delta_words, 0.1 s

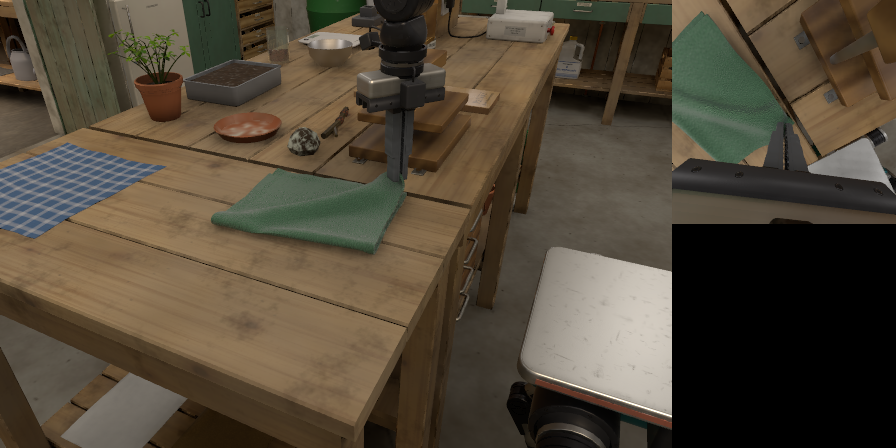R 94 379 768, 0 100 0, 92 0 40, 4. Camera 1280, -1 53 85, 100 2 0

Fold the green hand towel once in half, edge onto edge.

R right 4 down 13 away 1 close 1
